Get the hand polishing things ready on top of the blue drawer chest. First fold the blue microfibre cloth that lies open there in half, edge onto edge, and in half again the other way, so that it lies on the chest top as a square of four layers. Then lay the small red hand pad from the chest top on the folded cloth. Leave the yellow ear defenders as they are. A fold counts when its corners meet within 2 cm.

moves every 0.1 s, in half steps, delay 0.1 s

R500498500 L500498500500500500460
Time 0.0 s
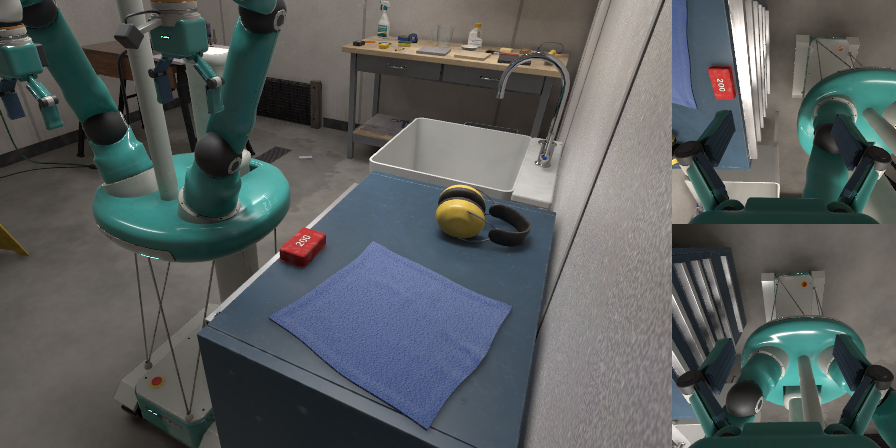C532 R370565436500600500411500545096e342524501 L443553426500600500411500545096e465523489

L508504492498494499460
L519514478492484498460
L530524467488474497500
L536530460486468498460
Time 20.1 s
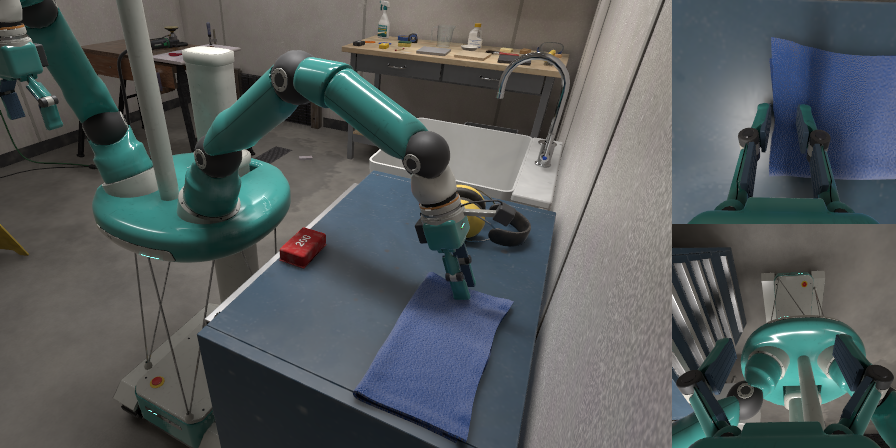C532 R370565436500600500411500545096e342524501 L558616394536591481453500412022e485546452

L496498493502500501493
L498500493500500500494
L498500493
L497500495
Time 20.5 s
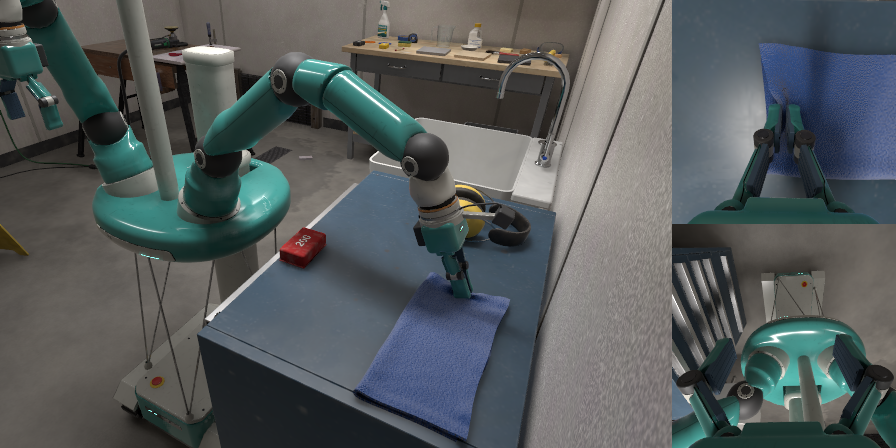C532 R370565436500600500411500545096e342524501 L558616392536591481453500412005e485547451

L497498495
L496492499
L493476502
L488466507
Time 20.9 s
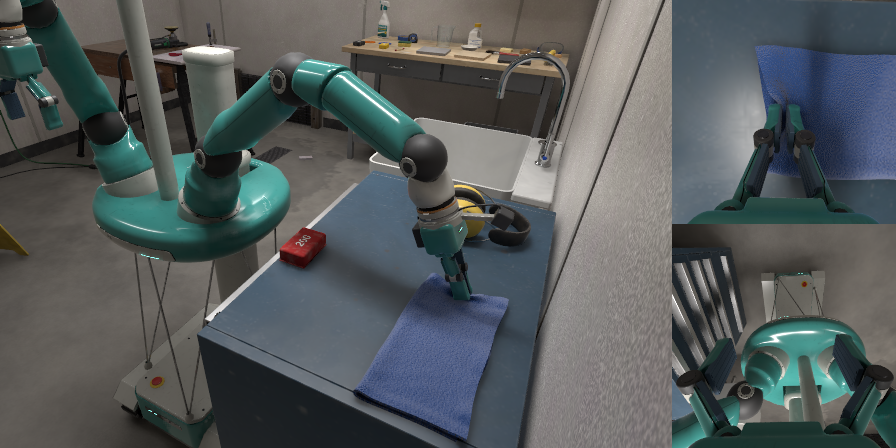C532 R370565436500600500411500545096e342524501 L557616391536591481453500412005e484547450

L480466513
L477476514
hold
hold
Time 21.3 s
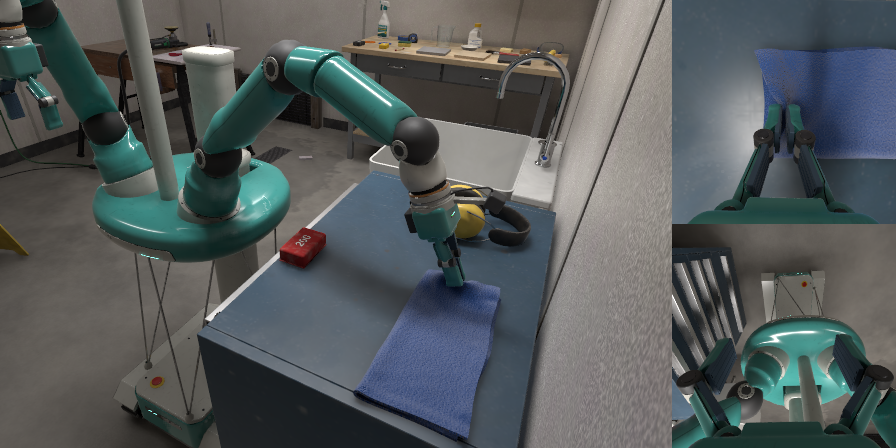C532 R370565436500600500411500545096e342524501 L553610393537591480453500412005e481542453

L500500500501500502500
L500498500
hold
hold
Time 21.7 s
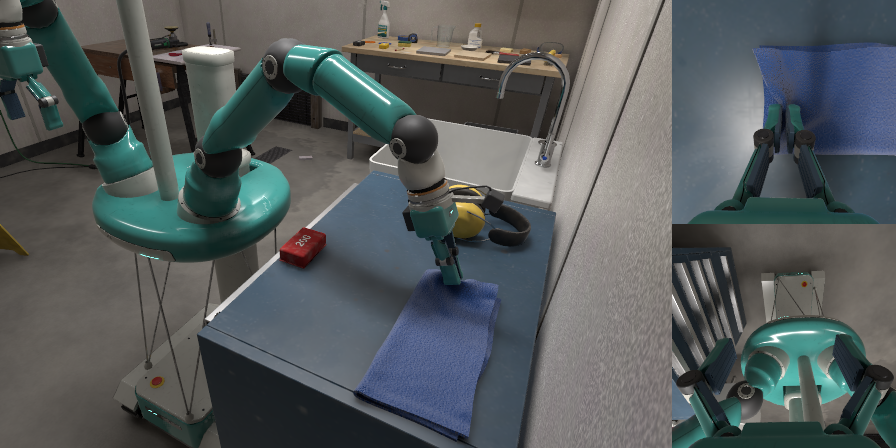C532 R370565436500600500411500545096e342524501 L553610393536591481453500412004e481542453

hold
L501510502
L501522504
L503526505
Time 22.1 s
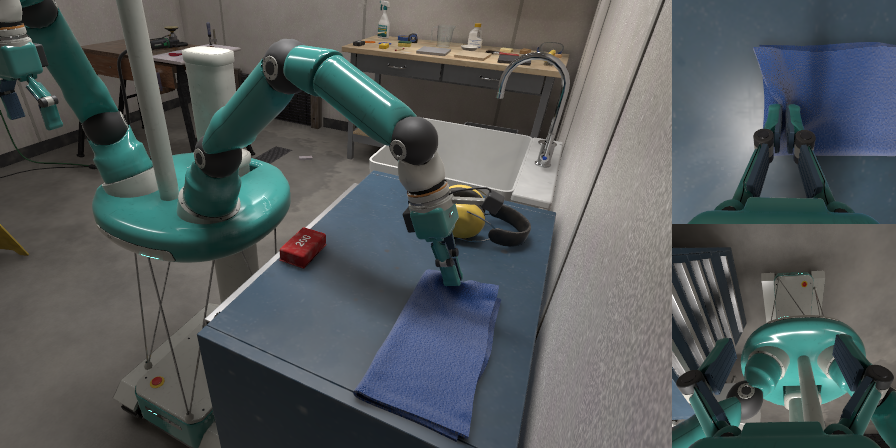C532 R370565436500600500411500545096e342524501 L553611394536592481453500412004e481542453

L503522505500500500510
L504512509
L506502514500500500525
L508496517
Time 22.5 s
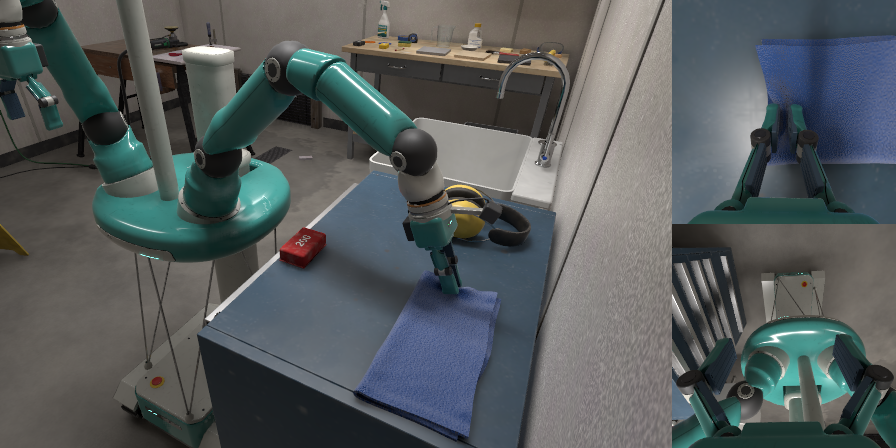C532 R370565436500600500411500545096e342524501 L553616395536591481453500412014e482543453

L508494515
L506494510
L501490504
L500478500
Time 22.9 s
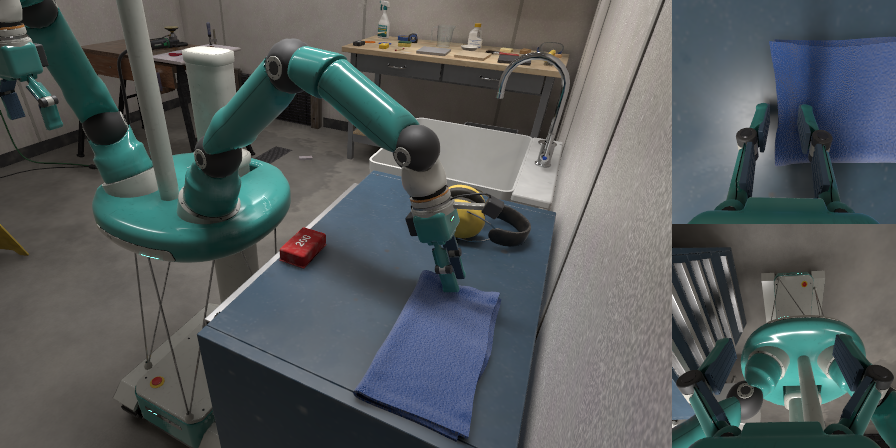C532 R370565436500600500411500545096e342524501 L555615398535592481453500412030e482542455

L500462500
L500450500
L500448500
L500466500
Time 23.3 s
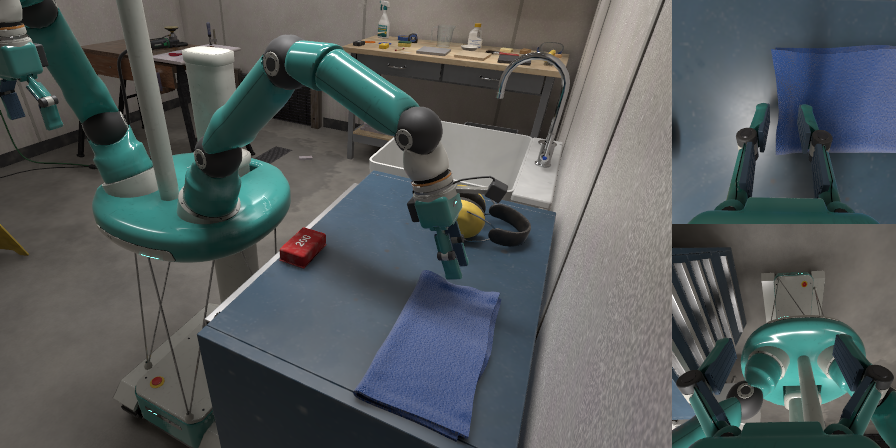C532 R370565436500600500411500545096e342524501 L555607398536591481453500412030e481541456

hold
hold
hold
L488490476497498495505
L477482450494498490500
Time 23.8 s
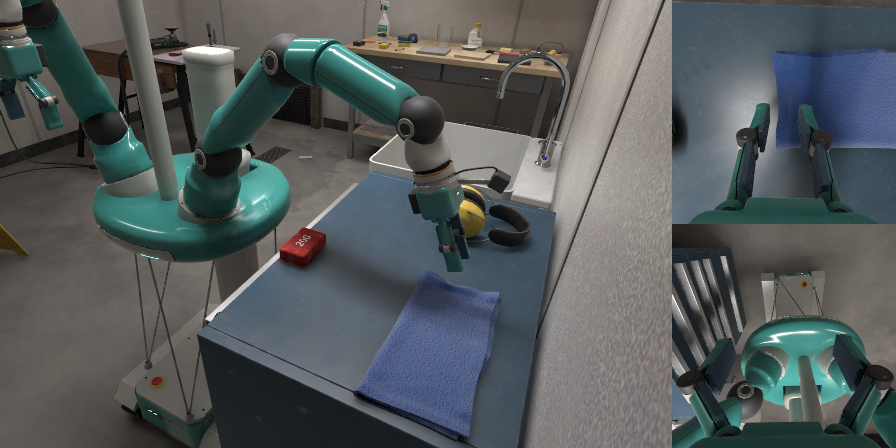C532 R370565436500600500411500545096e342524501 L555604397536592481453500412030e481540456

L468480429494500486500
L463486417494500486500
L460490412493498488500
L460492412493498488500
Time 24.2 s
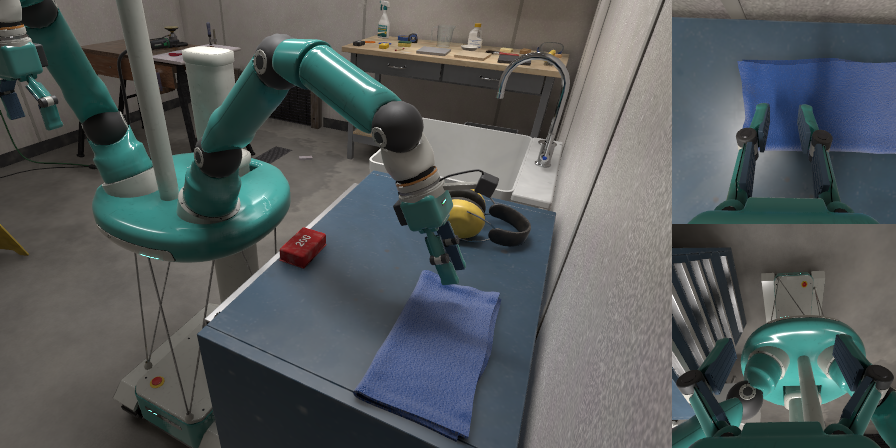C532 R370565436500600500411500545096e342524501 L548601383544587478454500411030e477540451

L460496412493500488500
L460500412493500488500
L462508415493500488500
L462514415493500488500
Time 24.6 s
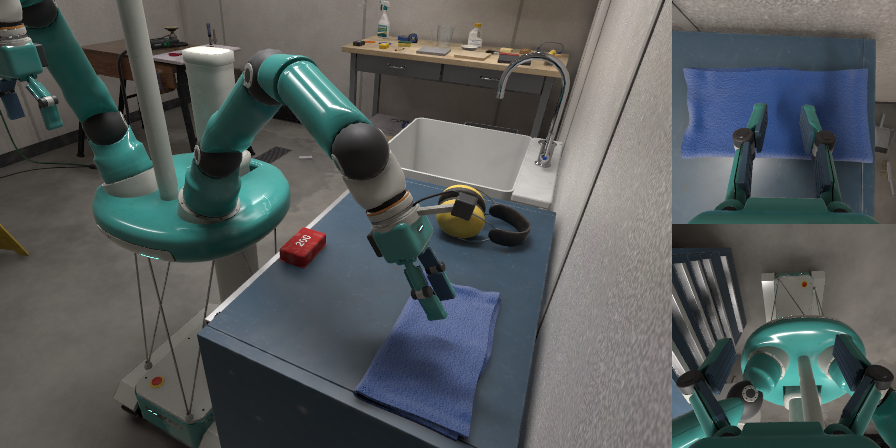C532 R370565436500600500411500545096e342524501 L540600364552582474455500411035e474545442

L462518419494500490500
L467522426494500490500
L474524443496500493500
L482520460495500495500
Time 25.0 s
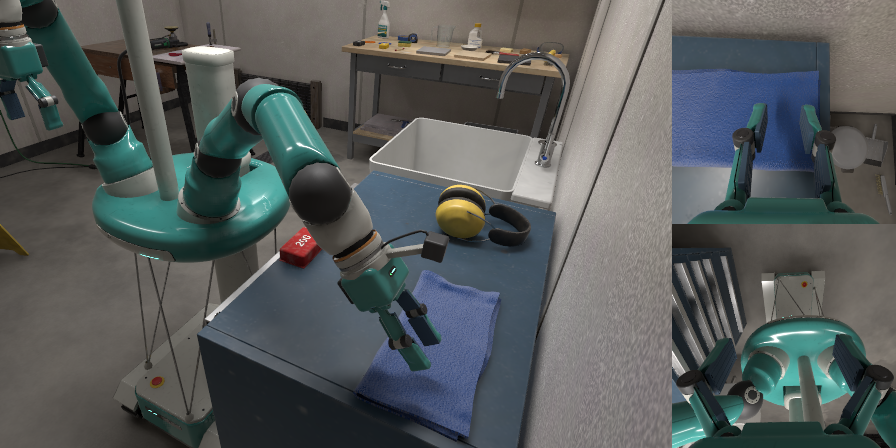C532 R370565436500600500411500545096e342524501 L532605347558576471455501411035e471555430

L491510479
hold
hold
hold
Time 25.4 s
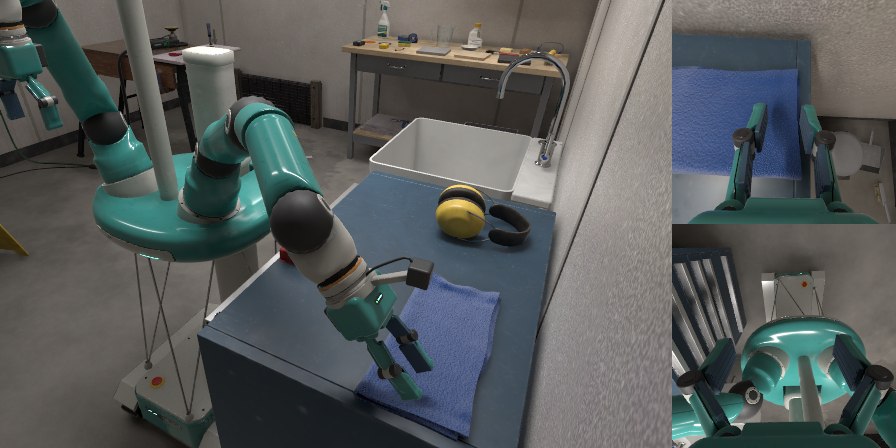C532 R370565436500600500411500545096e342524501 L529608341560574470455500411035e469560426

L501518504
L503538505
L503542505
L501532502
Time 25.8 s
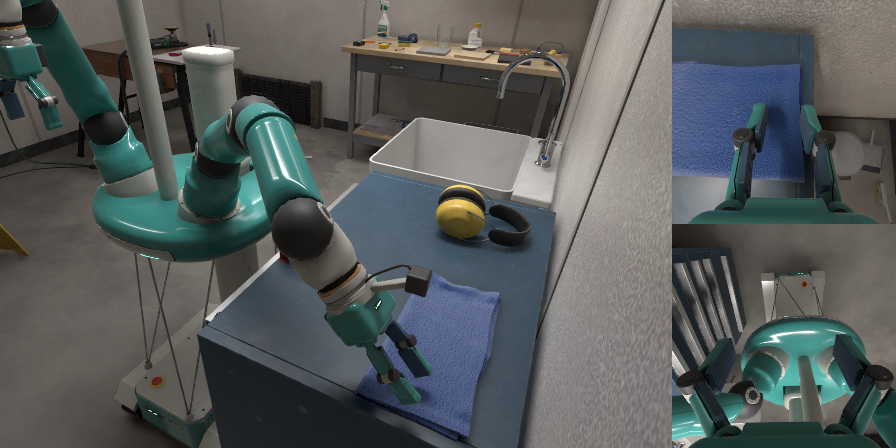C532 R370565436500600500411500545096e342524501 L529612341560574470455500411035e470560426

L500516500
L499504502500500500490
L501500504500500500490
L502500507502500501490
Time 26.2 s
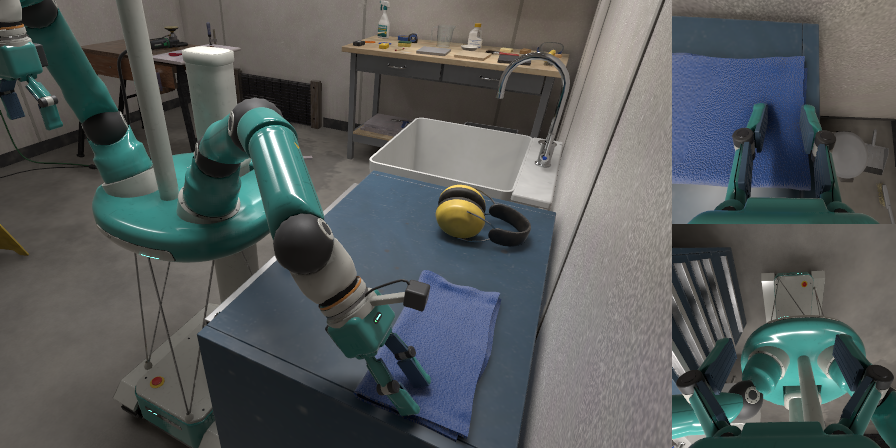C532 R370565436500600500411500545096e342524501 L529616342560574470455500411035e470560426

L504500507
L505500505499500502490
L505502505499500502490
L502502507500500500490
